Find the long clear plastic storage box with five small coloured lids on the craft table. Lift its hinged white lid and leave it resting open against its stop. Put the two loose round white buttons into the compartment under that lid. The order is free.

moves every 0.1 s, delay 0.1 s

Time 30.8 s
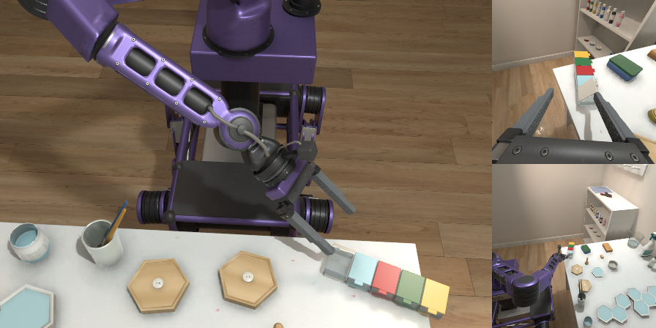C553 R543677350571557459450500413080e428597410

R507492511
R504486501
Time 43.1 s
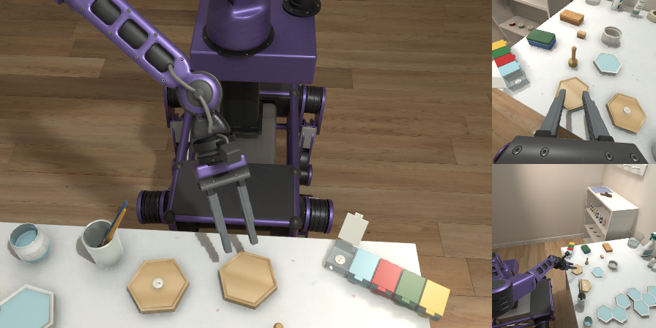C553 R497672338522570432405500469033e421586429

R464506499496517500500
R464507498496517500500
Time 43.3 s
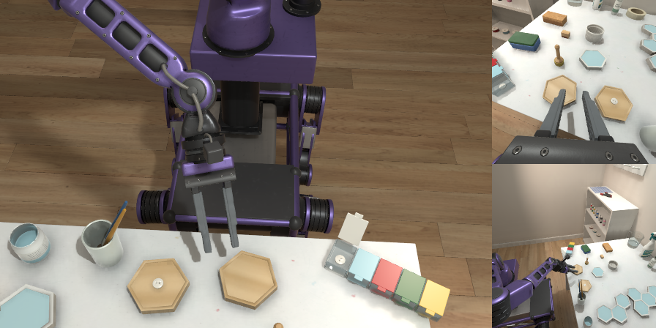C553 R489673338514567427402500482033e417592433

R465507498497517500500
R466508498497517500500e493520505
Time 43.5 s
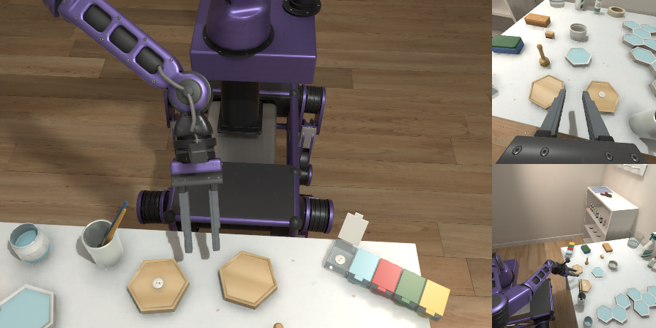C553 R481674337504565424400500494033e415597435

R469507498497515500500e494521504
R477505499497511501500
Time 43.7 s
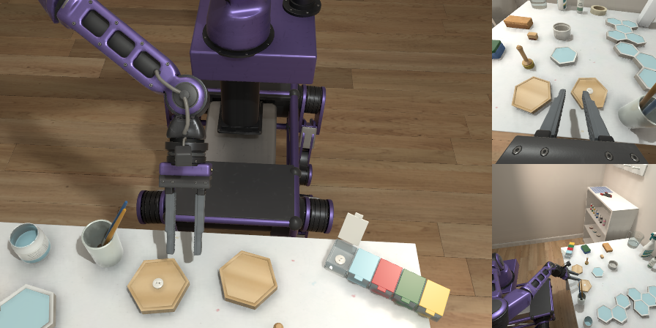C553 R474676337495563423400500507033e413601436

R485503499498507501500
R493502500499504500500
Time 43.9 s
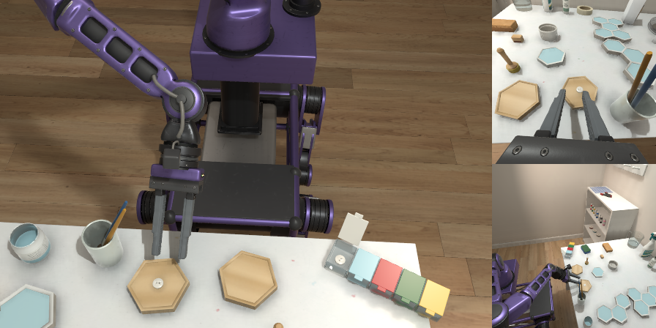C553 R468677337488562422401500516033e412604437

R497500500
hold
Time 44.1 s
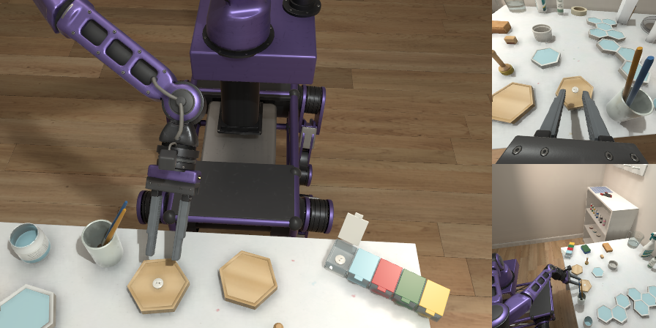C553 R466678336485561422402500519033e412605437

hold
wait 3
R498507492
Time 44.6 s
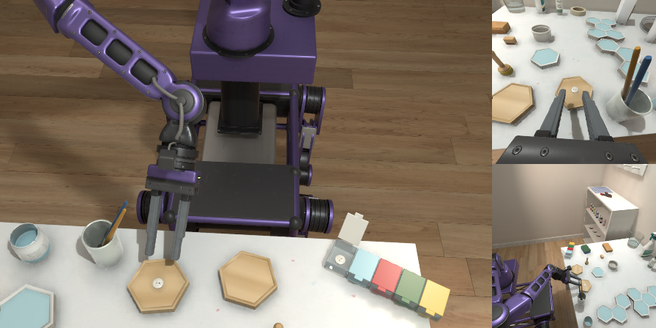C553 R466677337485561422402500519033e412605437

R496514485500500500503
R495516482
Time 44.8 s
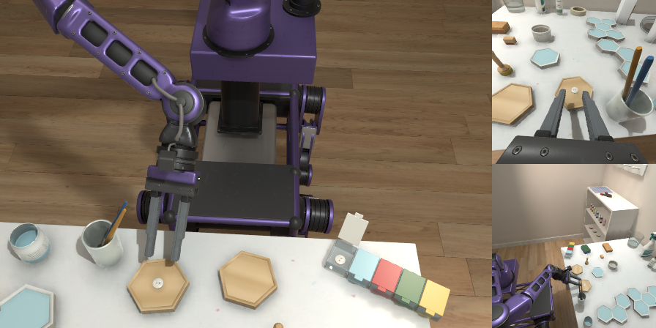C553 R466679335485561422402500520033e412606436

R496515484500500501495e502514488
R497512489e501513492
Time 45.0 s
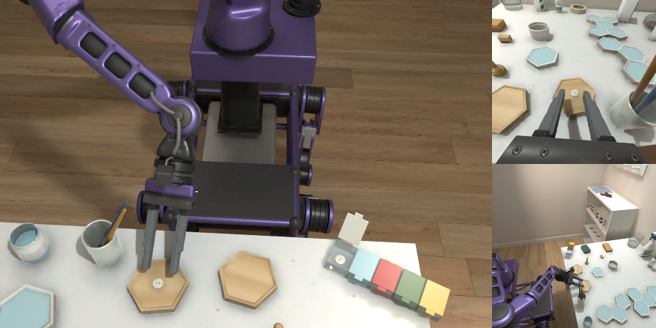C553 R465682331485561422402500519036e412608433

R499508494500500500500
hold
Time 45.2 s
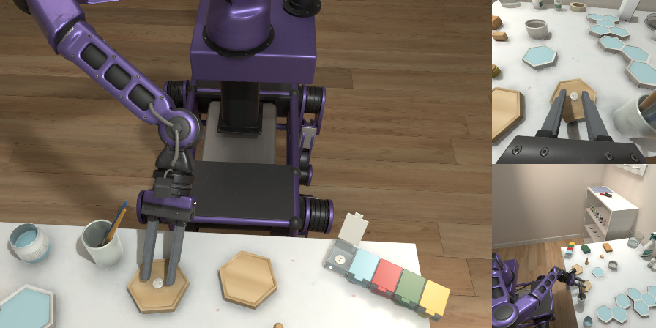C553 R464685329484561422402500520031e413611431

R500501499
R500501500500500500481
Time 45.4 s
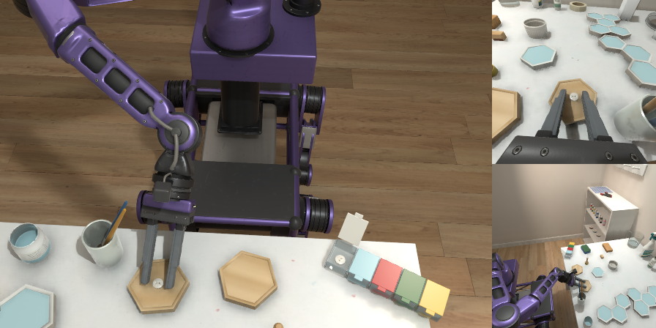C553 R464686328484561422402500520031e413612431

hold
hold
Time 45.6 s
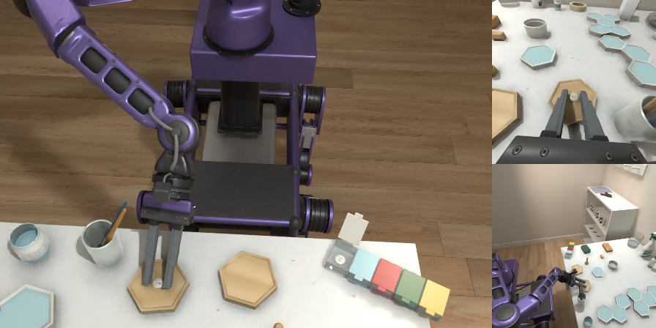C553 R464686328484561422402500520017e413612431

hold
R500501500500500500493
R500501500500500500504
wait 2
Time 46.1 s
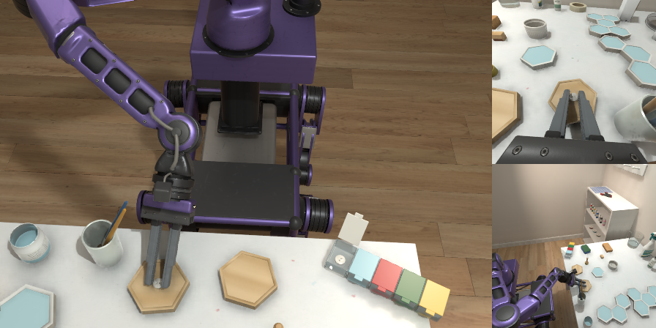C553 R464686328484560422402500520017e413612431

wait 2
R506489502501497499500
R513478503502494499500
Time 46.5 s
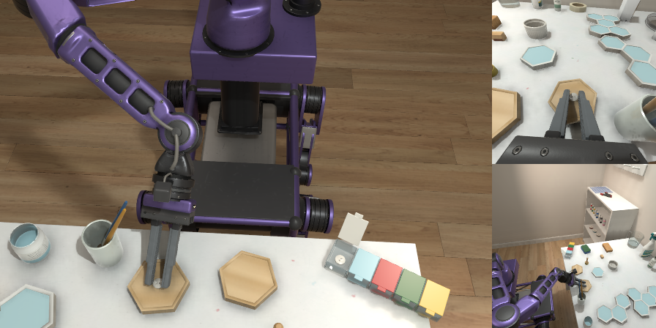C553 R464686328485561422402500519017e413613431

R522473505503489500500e504466506
R529475507504485500500e506467506
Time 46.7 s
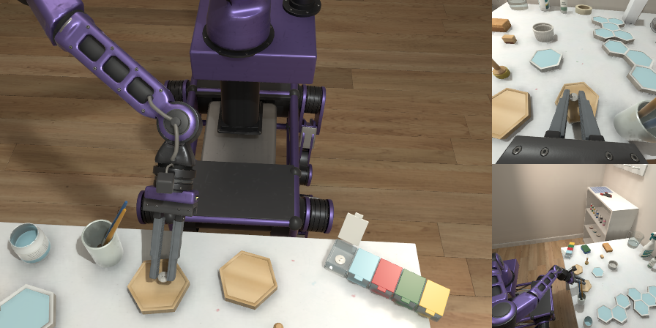C553 R468680329490562422401500513017e413607432

R533481508504483500500
R535489508504482500500
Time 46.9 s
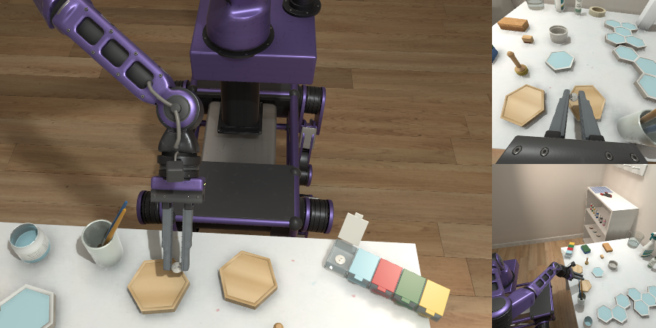C553 R475674331499564423400499501017e415600433

R536494509504481500500
R536496509504481500500
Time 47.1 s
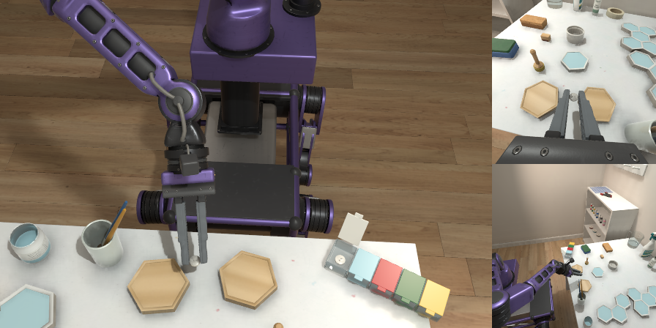C553 R483673332509567426401499487017e417593433

R535497508504482500500
R535498508504482501500e518475489
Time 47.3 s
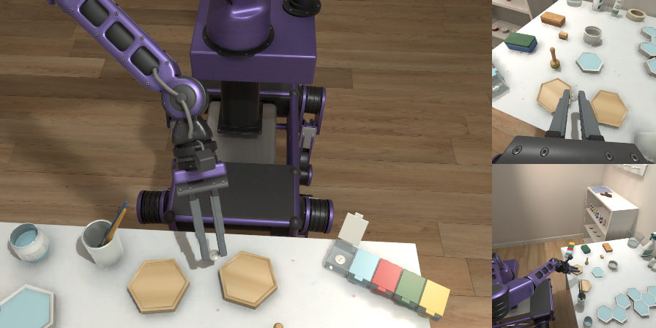C553 R490672334519569430404500473017e420588432

R535498508504482501500e522473487
R536499509504482501500e528469484
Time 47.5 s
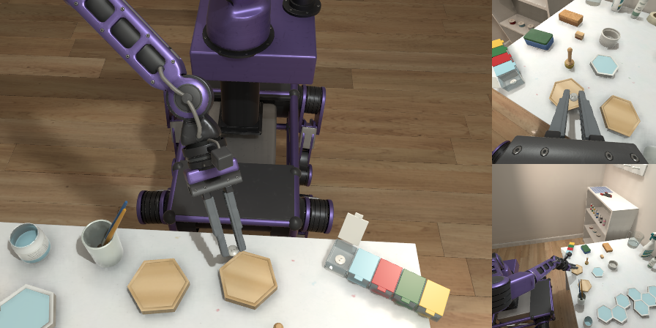C553 R498672336528571435408500460017e423582429

R535500509504481502500e534466482
R535501508504482502500e542464481
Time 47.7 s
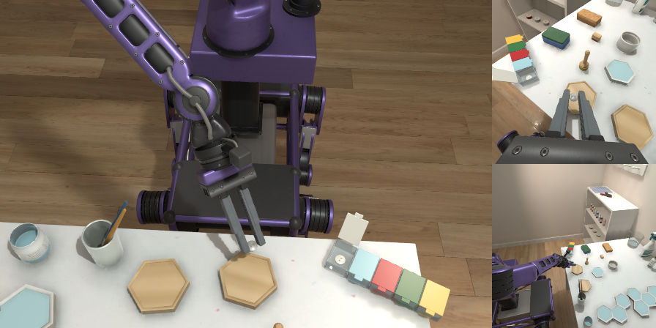C553 R506671338535573442414500448017e429576426

R535502508504482502500e553461479
R535502509503482503500e564460479
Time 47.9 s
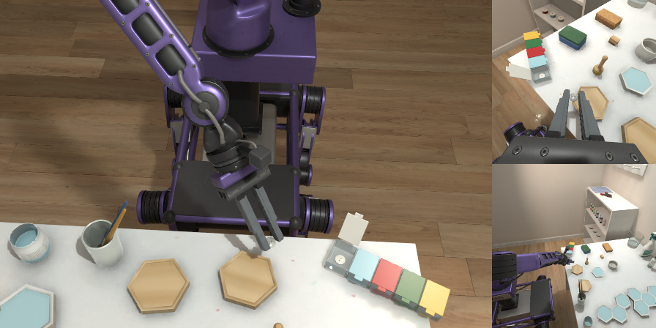C553 R514672340542575449423500437017e438568421

R535502508503482503500e571464481
R535503507502482503500e567475483
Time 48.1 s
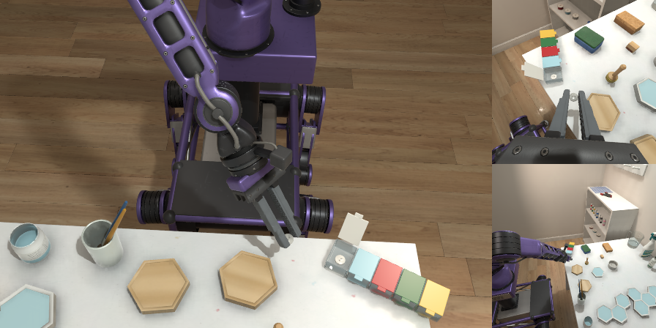C553 R522672342547577457432500427017e451560417

R536508507502483503500e554489482
R535512504502486503500e538501480
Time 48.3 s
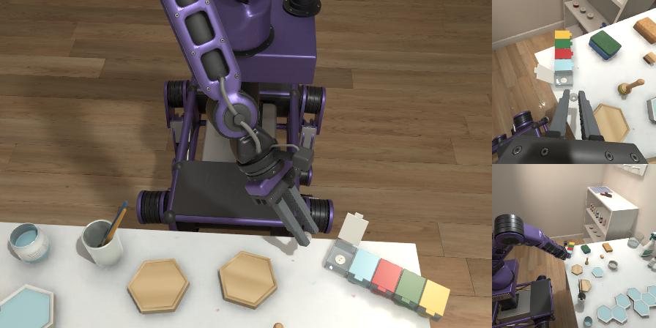C553 R530673343550579465443500418017e466554413

R527515499502491502500e519509480
R516516496e504513482
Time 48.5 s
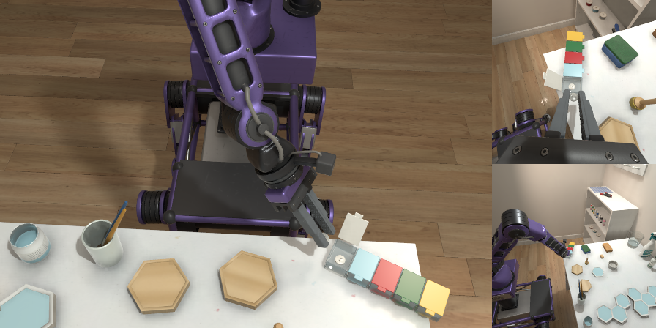C553 R537676344552581471451500413017e474554409

R508511497
R503505498
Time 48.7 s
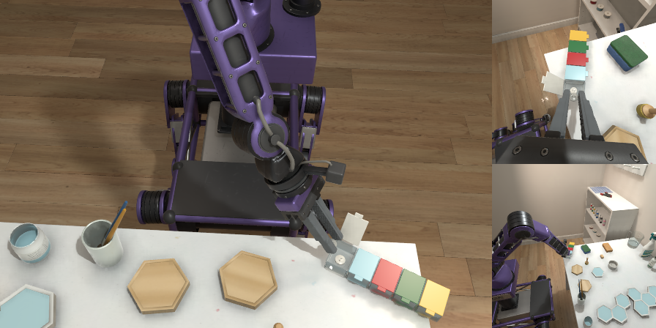C553 R540680343552581472452500412017e476557404

hold
R500500500
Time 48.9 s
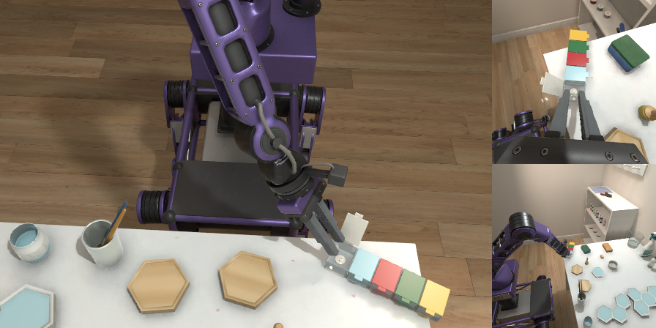C553 R540680343552581472452500412017e476558403

hold
R500500500
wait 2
R506502497
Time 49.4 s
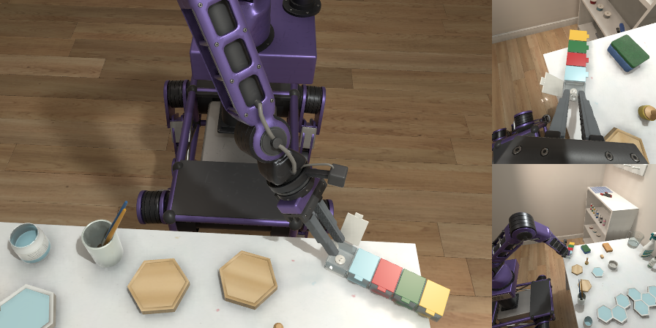C553 R540680343552581472452500412017e475558403

R512505494
R511509495
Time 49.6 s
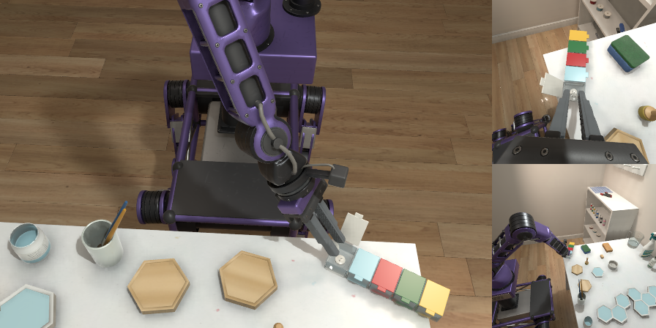C553 R541680342552581472452500412017e476559403

R506510497
R503511499
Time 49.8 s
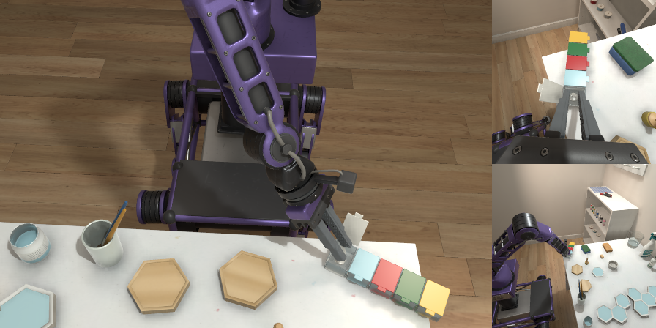C553 R544682341552581472452500412017e477561400

R501511499500500500515
R500506499500500500504
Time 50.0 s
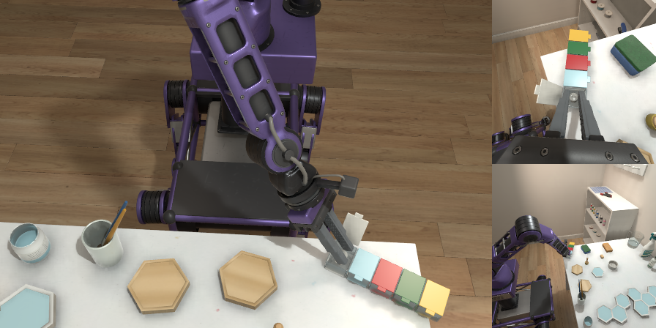C553 R545685341552581472452500412017e476563398

hold
R500500500
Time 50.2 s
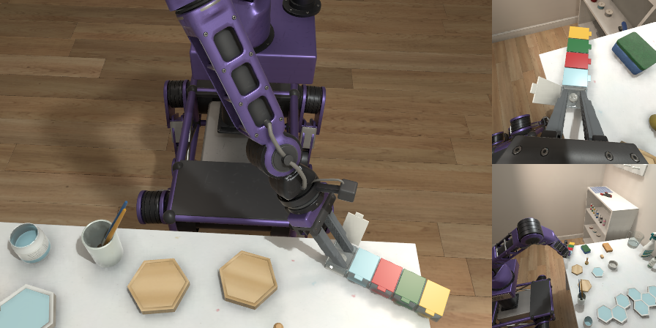C553 R545686341552581472452501412021e475565397

hold
hold
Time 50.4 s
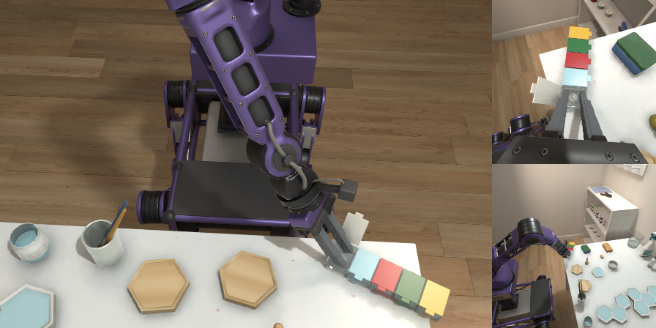C553 R544686341552581472452500412021e475565397

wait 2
R500490501
R498480501
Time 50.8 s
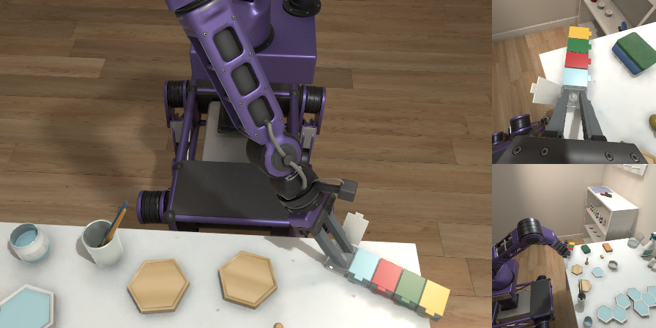C553 R544686341552581472452500412021e475565397

R495473504499500499500
R491470508498500498500
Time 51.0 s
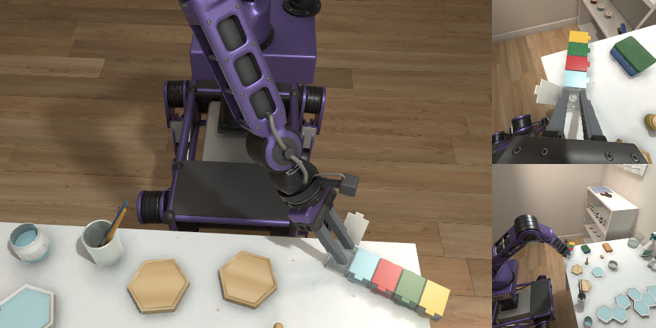C553 R544682341552581472452500412021e477560400

R483471515497500495500
R476476522496500492529
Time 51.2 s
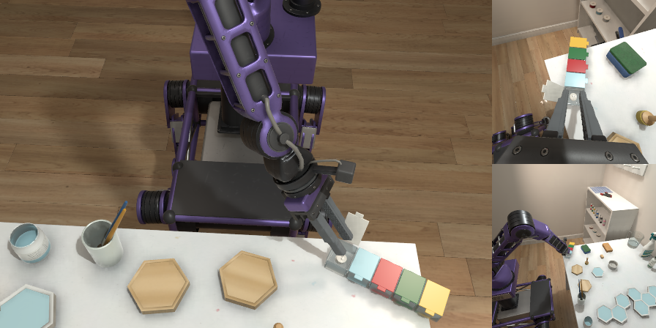C553 R542675342553580471452500412021e477555406

R472478523495500490500
R476480522495500491500
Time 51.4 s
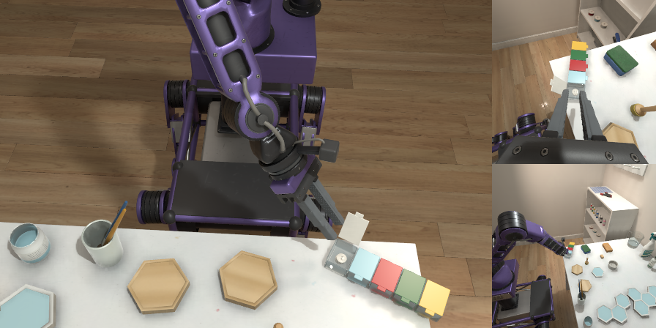C553 R537670347557576468452500412026e467554413

R482485517497499493500
R488490512498499495500
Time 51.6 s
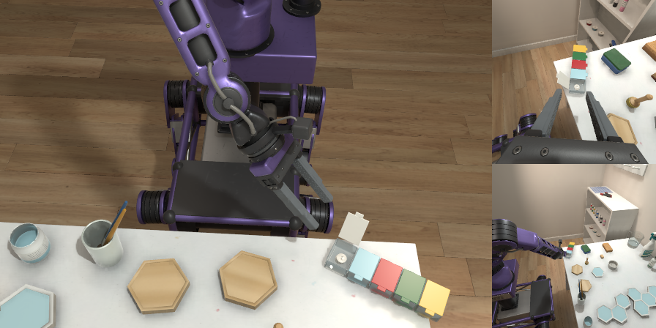C553 R531665352562570465452499413050e457554420

R495496506
R498499502
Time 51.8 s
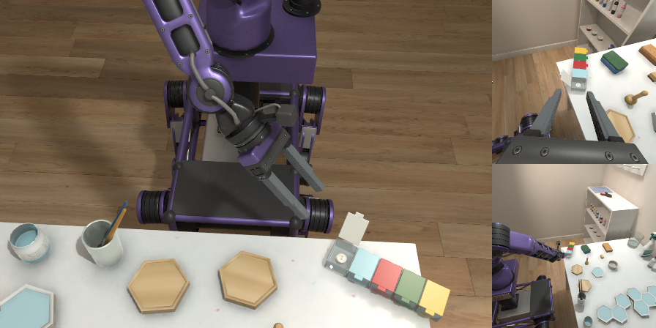C553 R529663355565567465452500412050e453553424

hold
hold
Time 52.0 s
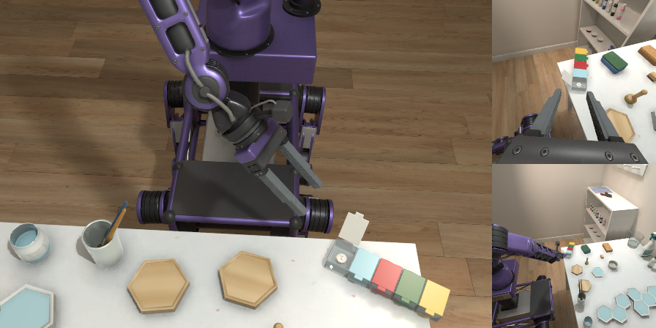C553 R528663355565567465452500412050e453553425

hold
hold
